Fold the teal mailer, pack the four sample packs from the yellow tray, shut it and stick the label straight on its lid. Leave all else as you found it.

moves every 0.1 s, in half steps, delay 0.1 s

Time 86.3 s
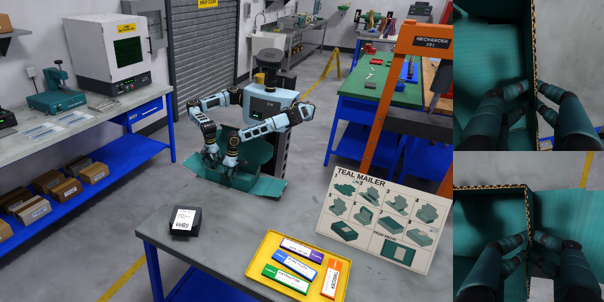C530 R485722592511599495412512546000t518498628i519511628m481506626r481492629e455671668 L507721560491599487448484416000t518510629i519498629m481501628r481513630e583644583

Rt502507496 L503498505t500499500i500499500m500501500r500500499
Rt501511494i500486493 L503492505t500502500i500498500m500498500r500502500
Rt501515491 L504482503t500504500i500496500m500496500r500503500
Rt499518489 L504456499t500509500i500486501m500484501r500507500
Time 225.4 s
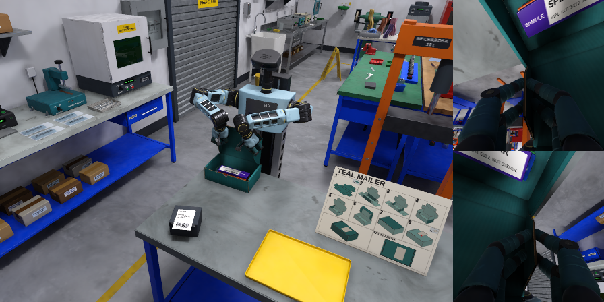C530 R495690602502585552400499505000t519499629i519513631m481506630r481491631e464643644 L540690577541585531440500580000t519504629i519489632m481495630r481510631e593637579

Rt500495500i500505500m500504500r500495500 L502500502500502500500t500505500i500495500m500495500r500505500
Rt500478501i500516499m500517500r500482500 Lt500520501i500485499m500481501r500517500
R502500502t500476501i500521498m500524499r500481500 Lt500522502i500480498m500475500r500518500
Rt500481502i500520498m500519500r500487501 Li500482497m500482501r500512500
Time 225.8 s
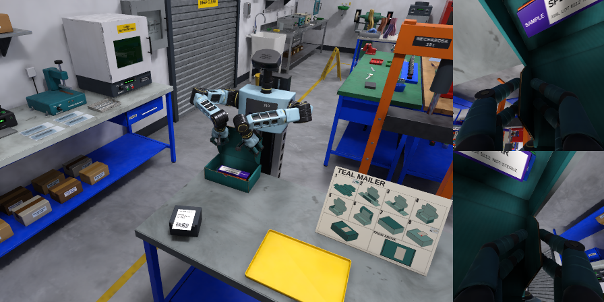C530 R495691602502585552400499505031t519481630i519528631m481520631r481478631e464644644 L540690577542585531440500580029t519520630i519475632m481480631r481523631e593638579

Ri500514498m500509500r500494500 Li500488497m500492500
Rm500501500
R498498500498506500500i500502499 L502498498500492500500i500498499
R478496485498546500500i500493501e491498509 L504498472500454500500i500505501e510494500
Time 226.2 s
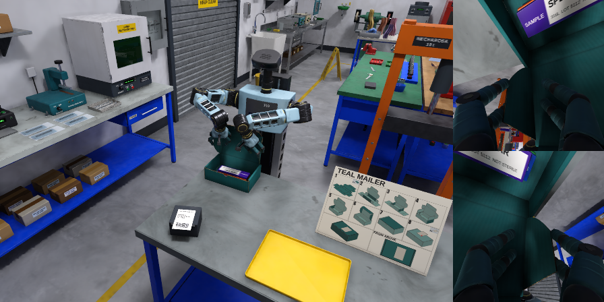C530 R495691602502585552400499506053t519472631i519541630m481529631r481472631e464644645 L540690576541585532440500580048t519527631i519463629m481472631r481528631e593638579

R454496473500590500500i500488501m500499500e477502521 L508496445500410500500i500508502e529500492
R429498475505624495500i500488501e453512544 L525498425506378499500e562508481
R414504491510636489500i500492501m500499501e430520573 L544502422514364498500i500505501
R405508510513640484500 L562508424520360499500
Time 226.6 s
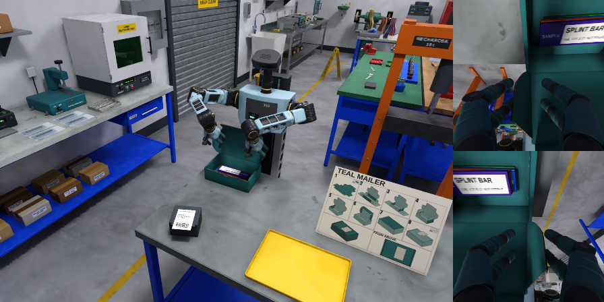C530 R486691598533584543420501560041t519472631i519530631m481529631r481472631e457645651 L543690566517584552406498533041t519528631i519471631m481472631r481528631e602638577

R405512528513640480500 L575512434524360500500
R422522561510640471500 L590524469529360506500
R445536595508636463500 L604536509534364515500
R471546623501628456500 L614544549537372524500
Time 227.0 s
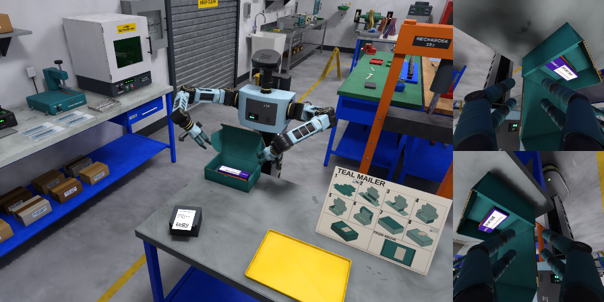C530 R473694604566575506489502599040t519472631i519528631m481528632r481472631e442651679 L557694558468575558411497454040t519528631i519472631m481472631r481528631e633643578

R493552639497618453500 L616548576538382530500
R505542616496592461500 L588538572530410527500
R507526572496554475500 L549522548520448517500
hold
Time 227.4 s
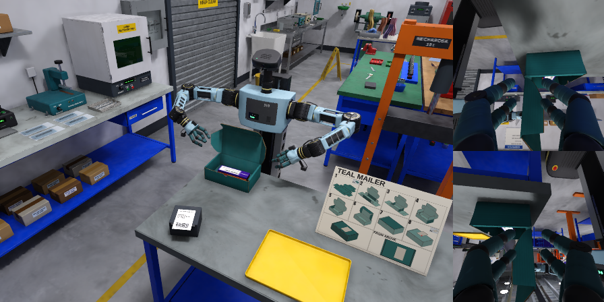C530 R472700621573559466542501591040t519472631i519528631m481528632r481472631e441661713 L572700569430559541448498415040t519528631i519472631m481472631r481528631e663657595

L502506502
L500504500500500500500
hold
hold
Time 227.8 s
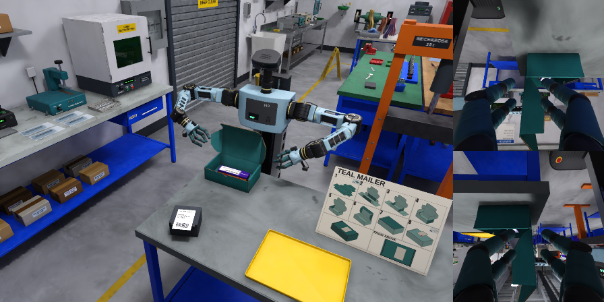C530 R472702623573557462547500588040t519472631i519528631m481528632r481472631e444663720 L573701569427557539453500412040t519528631i519472631m481472631r481528631e668661600

hold
L500498500
hold
R502500500
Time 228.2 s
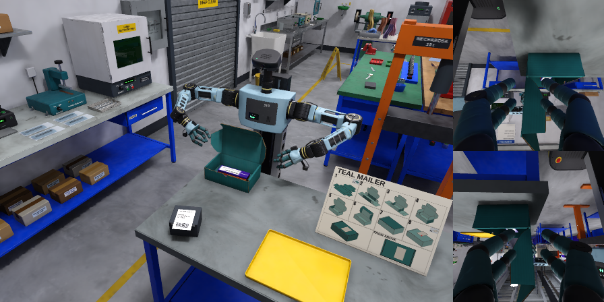C530 R472701623573557462547500588040t519472631i519528631m481528632r481472631e444663720 L573701570427557539452499412040t519528631i519472631m481472631r481528631e668661600

hold
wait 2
R504500499 L497500506
R520498491 L477498521500498500500
R539494480500498500500 L454498536500496500500
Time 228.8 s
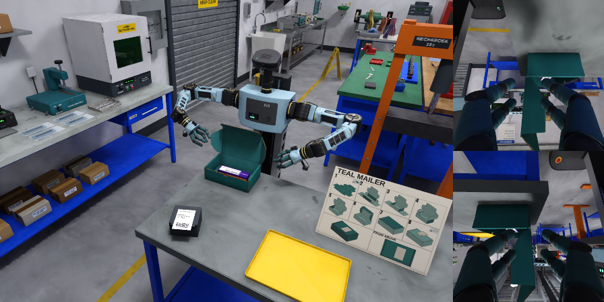C530 R472702623573557462547500588040t519472631i519528631m481528632r481472631e444663720 L573701570428557539452499412040t519528631i519472631m481472631r481528631e668661600

R553494470 L439496539
R560496464500498500500 L434496535
R563498459 L435496531
R563498457 L435498529
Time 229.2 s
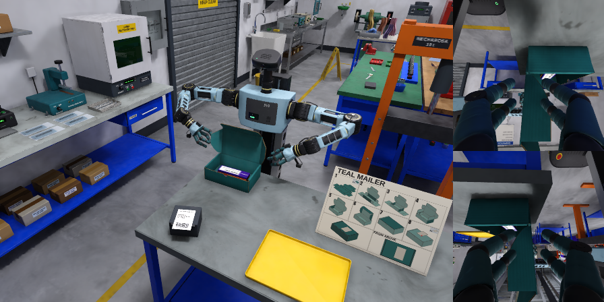C530 R481701617573557463546499589040t519472631i519528631m481528632r481472631e441661714 L563701575427557538454499411040t519528631i519472631m481472631r481528631e665658596

R562498461e489484452 L437498531e478486474
R564498465 L441498532e463488466
R562500475 L446500536e466486471
R559500483e495488465 L451500541
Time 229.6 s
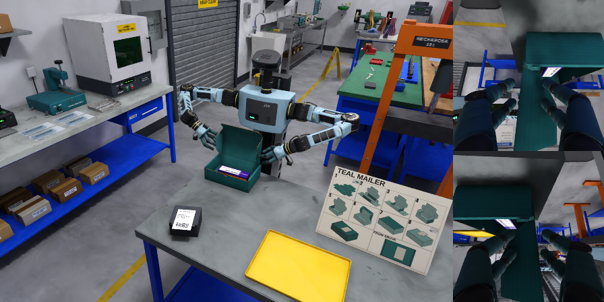C530 R491701611573557463545499589040t519472631i519528631m481528632r481472631e440658706 L552701580427557538454500411040t519528631i519472631m481472631r481528631e659656591

R558502492e495500477 L459502544
R555500500 L469502544r500501500
R540500504 L481500532
Rr500500501 L491500519
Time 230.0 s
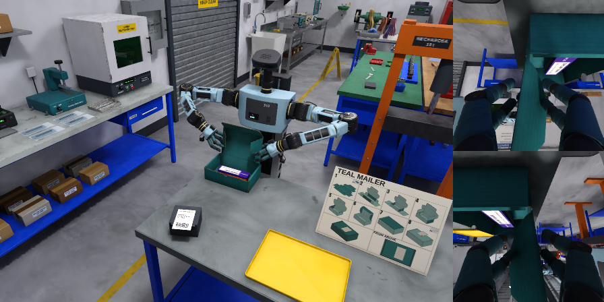C530 R499701609573557463546499589040t519472631i519528631m481528632r481472631e439658703 L546701586427557538454500411040t519528631i519472631m481472631r481528631e656654588

R510498503
Lr500499500
hold
Rr500502500 Lr500498500
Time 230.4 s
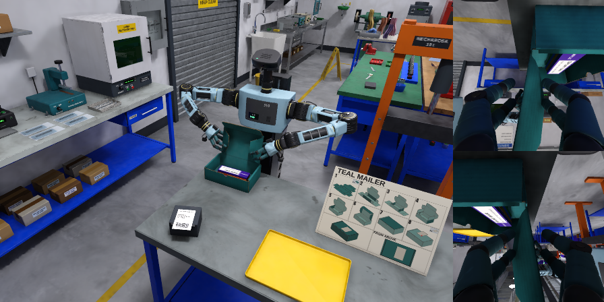C530 R502701609573557463546500589040t519472631i519528631m481528632r481470632e439658703 L545701588427557538454499411040t519528631i519472631m481472631r481529631e656653588

Rt500506500i500495500m500494500r500501500 Lt500495500i500505500m500505500r500500501
Lr500501500
R504500501t500506500i500495500m500494500 Lt500495500i500505500
Rt500506500i500495500m500494500 Lt500495500i500505500m500505500
Rt500506500i500495500m500494500 Lt500495500i500505500m500505500
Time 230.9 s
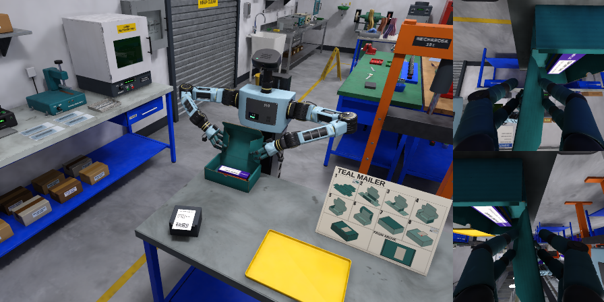C530 R502701609573557463546500589028t519479631i519523631m481522632r481471632e439658703 L545701588427557538454499411030t519522631i519477631m481477631r481531631e656653588

Rt500506500i500495500m500494500 Lt500495500i500505500
Rt500500499i500495500m500494500 Lt500501500i500505500m500504500
Ri500495500m500499499 Li500505500m500504500
Ri500495500 Li500505500m500499500
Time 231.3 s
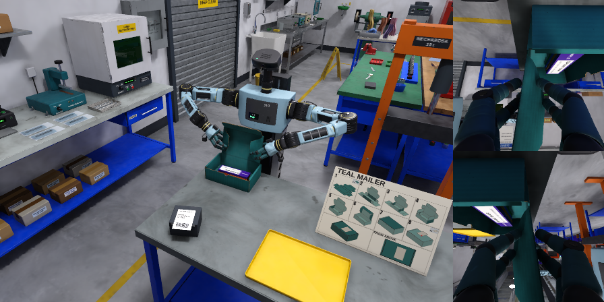C530 R502701609573557463546500589019t519482631i519517631m481518632r481470632e439658703 L545701588427557538454499411021t519520631i519483631m481481631r481531631e656653588

R500500502i500495500r500501499 L502500502i500505500m500499500
Ri500495500 Li500505500r500499500
Rt500511496i500483492m500480492r500521494 Lt500493498i500509497m500510497r500490499
Rt500523490i500467479m500464480r500539484 Lt500481493i500526486m500529487r500470491
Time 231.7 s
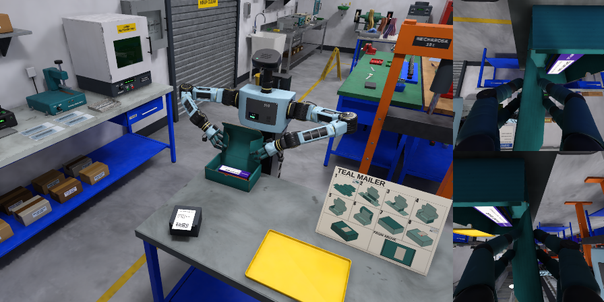C530 R502701609573557463546500589013t519483630i519512631m481516631r481472631e439658703 L545701588427557538454499411017t519520631i519487631m481482631r481531631e656653588

Rt500530483i500459466m500456468r500548473 Lt500471485i500539471m500541473r500455478
Ri500468474m500468476r500530482 Lt500474484i500537469m500536473r500458475
R499498504i500469475m500471478r500528483 Lt500477486i500531474m500527479r500473484
L504496501r500474485
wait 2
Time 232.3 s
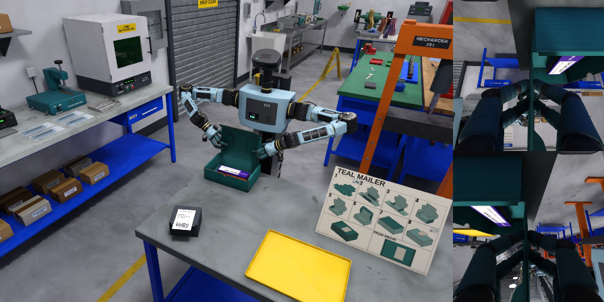C530 R503701609573557463546500589000t519489628i519504627m481505627r481486627e439658703 L544701588427557538454499411000t519511627i519497627m481496626r481514627e656653588

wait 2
R497500504t499520489i500474482m500476484r500524488 L500498498t500482490i500526481m500523485r500479489
R493500503t500508496i500489494m500490495r500510496 L499498496t500493497i500511494m500509495r500491497
R486500500t500499500i500501500m500501500r500499500 L502498488500502500500t500501500i500499500m500499500r500501500
R474500500t500497500i500503500m500503500r500497500 L509498479t500503500i500497500m500497500r500503500
R457500504t500495500i500504500m500504500r500496500 L525498469t500504500i500496500m500496500r500504500
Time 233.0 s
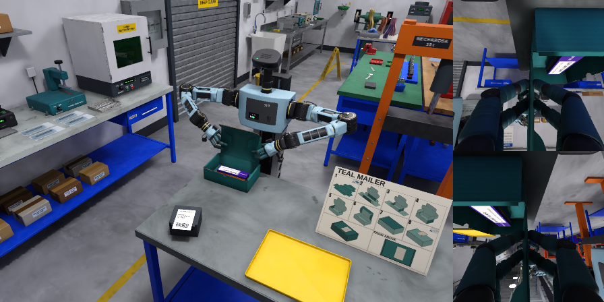C530 R501702609573557463545500589004t519487628i519506628m481507628r481484628e439658703 L544701586427557538453499412003t519513628i519494628m481493627r481516628e655653587

R444498512t500486502i500519502m500517502r500486502 L540498460t500513502i500481502m500483502r500513502
R430498524t500488502i500523501m500521502r500484502 L561500455i500477502m500479503r500516502
R420494535499498504500t500491502i500522501m500522502r500483502 L576500453t500510503i500480502m500478503r500516503
R408478533490490515500i500509501m500510501r500494501 L582500464i500491501m500490502r500505501
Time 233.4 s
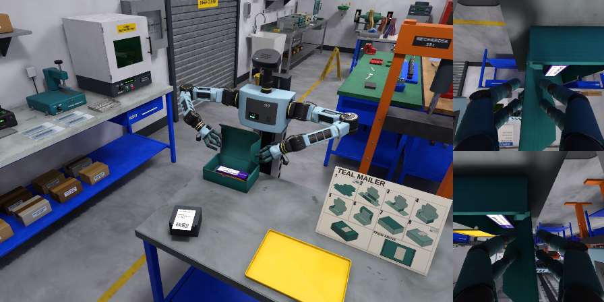C530 R490701612573557463546500589037t519474630i519527630m481527630r481469630e440660708 L553701579427557538453499412036t519525630i519474630m481474630r481531630e660656591

R407458527480478527500t500498501i500501501m500502501r500503501 L576500477i500498501m500498501r500497501
R433432518463460547500m500497501 L554500488
R467412515452446564500 Lt500501500
R494400513443438572500
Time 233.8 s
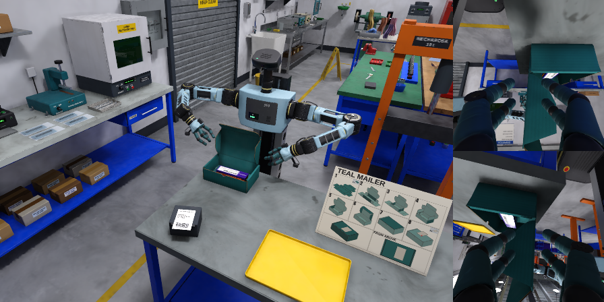C530 R478692616566566464526524593040t519472631i519529631m481529631r481471631e441659712 L563701576427557538453499412040t519528631i519472631m481471631r481529631e666660597

R506394511440436578500r500501500
R508394511440434578500
R509392509440434578500
R508394511440434578500
